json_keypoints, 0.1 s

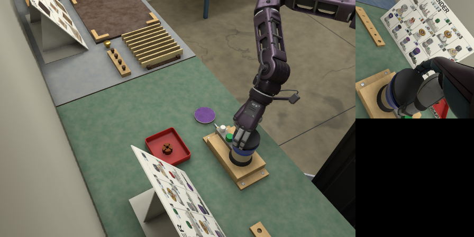R 445 -190 147, -1 -1 -100, 93 36 -1, 71, tips 12 -2 105, 20 82 105, 5 82 105, -8 35 47, -18 35 43. Base. Camera 871 156 861, -31 -55 -78, -87 49 0
{"arm": {"points": [446.7, -189.4, 266.8, 403.2, -206.5, 147.3, 487.7, -173.7, 146.3], "thumb": [11.8, -1.5, 104.9], "index": [19.8, 81.7, 105.3], "middle": [4.6, 81.7, 105.4], "ring": [-8.4, 35.0, 47.2], "little": [-18.2, 34.8, 43.0]}, "base": [0.0, 0.0, 0.000]}

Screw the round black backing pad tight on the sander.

{"arm": {"points": [447.6, -188.3, 267.0, 409.3, -184.2, 147.2, 484.3, -194.0, 146.7], "thumb": [16.2, 12.9, 105.9], "index": [19.0, 72.5, 106.4], "middle": [5.2, 75.7, 105.9], "ring": [-8.4, 35.0, 47.0], "little": [-17.7, 34.0, 43.6]}, "base": [0.1, -0.1, 0.000]}
